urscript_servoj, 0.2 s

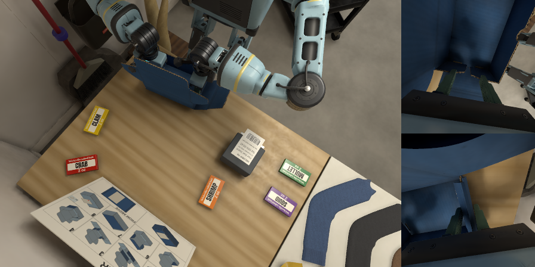R joints 61 33 -71 118 54 -99 71, 346 -117 844, 0 1 -100, 9 -100 -1, 27. L joints 89 30 -97 122 69 -85 9, 329 85 886, 1 0 -100, -100 -9 -1, 54. Torso joints 481. Base. Camera 742 265 1766, -27 -10 -96, -48 88 4
servoj([1.0682, 0.5766, -1.2454, 2.0622, 0.9371, -1.7214, 1.2316]) # right
rq_move(193) # right
servoj([1.5568, 0.5223, -1.6928, 2.1362, 1.1984, -1.4838, 0.1615]) # left
rq_move(129) # left
set_torso([0.481])
set_base([0.000, 0.000, 0.0000])

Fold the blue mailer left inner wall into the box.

servoj([1.0696, 0.5797, -1.2470, 2.0593, 0.9341, -1.7246, 1.2275]) # right
rq_move(200) # right
servoj([1.5479, 0.5220, -1.7027, 2.1239, 1.1909, -1.4785, 0.1556]) # left
rq_move(126) # left
set_base([0.000, 0.000, 0.0004])
